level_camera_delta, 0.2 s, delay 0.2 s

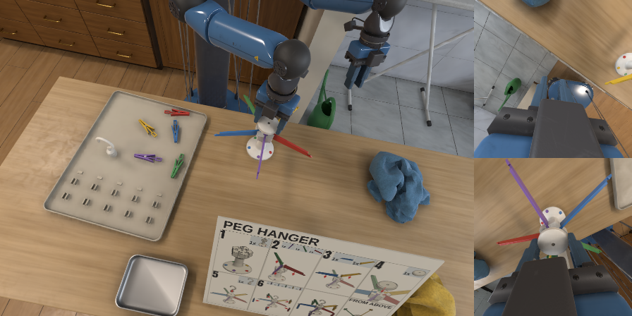R 142 589 407, 0 100 0, -86 0 51, 58. L 404 564 550, 6 97 -24, -97 0 -24, 24. Camera 1556, 8 89 45, 100 -9 0

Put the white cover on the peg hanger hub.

R499506500500500500490 L500500500
